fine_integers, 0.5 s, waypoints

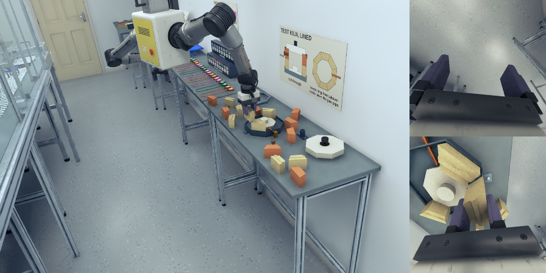R 159 -544 964, 0 0 -100, -97 23 0, 32. L 170 522 882, 0 0 -100, 50 -87 0, 94. Base. Camera -732 -1691 1636, 42 77 -48, 84 -53 -12
15918,-54405,96403,-19487,24572,4,3154,16984,52239,88188,-30331,-8156,37,9400,0,0,0

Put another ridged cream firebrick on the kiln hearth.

16311,-54498,93321,-19780,24417,-38,2197,16996,52254,88201,-30332,-8155,36,9400,12,-7,1
